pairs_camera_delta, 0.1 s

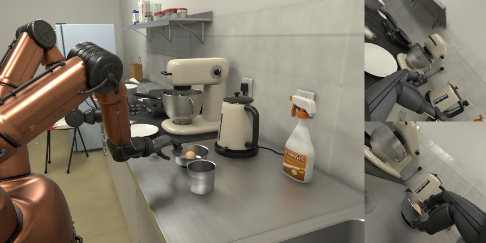R -37 112 1011, 47 62 63, 66 -72 21, 28, tips 13 19 104, 18 59 106, 3 60 105, -11 60 102. L -194 -55 1108, 96 -11 -27, -27 5 -96, 81, tips 13 10 103, 18 -89 104, 3 -89 105, -11 -90 102. Camera 456, -1 -96 -29

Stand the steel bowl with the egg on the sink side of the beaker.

R: position x=+7 y=+13 z=+9 rotation rx=+0.1 ry=+0.0 rz=+0.0 grip=-7 thumb thumb_x=+0 thumb_y=+4 thumb_z=+0 index index_x=+0 index_y=-6 index_z=+0 middle middle_x=+0 middle_y=-5 middle_z=+0 ring ring_x=+0 ring_y=-6 ring_z=+0 | L: position x=+0 y=+0 z=+0
